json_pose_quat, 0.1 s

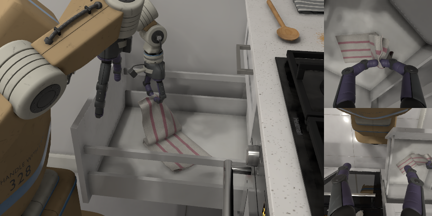R 327 44 834, -12 0 -99, 0 100 0, 126, tips 0 -74 146, 0 74 147. L 363 405 590, 1 0 -100, -66 75 -1, 0, tips 0 10 130, 0 -7 130. Camera 543 -623 1245, -13 83 -55, 99 15 0
{"right": {"position": [0.327, 0.044, 0.834], "rotation": [0.059, 0.000, -0.998, 0.000], "gripper": 0.126, "thumb": [0.000, -0.074, 0.146], "index": [0.000, 0.074, 0.147]}, "left": {"position": [0.363, 0.405, 0.590], "rotation": [0.006, -0.351, 0.937, -0.002], "gripper": 0.000, "thumb": [0.000, 0.010, 0.130], "index": [0.000, -0.007, 0.130]}}

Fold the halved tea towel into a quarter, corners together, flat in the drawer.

{"left": {"position": [0.352, 0.416, 0.583], "rotation": [0.002, -0.351, 0.936, 0.001], "thumb": [0.000, 0.007, 0.128], "index": [0.000, -0.002, 0.128]}}
